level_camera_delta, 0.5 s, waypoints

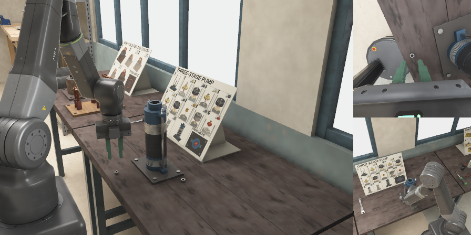R -207 528 990, 0 100 -1, 96 0 26, 26. Base. Camera 606, 0 37 93, 100 0 0

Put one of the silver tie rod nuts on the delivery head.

R500536499501500500500 B500500500
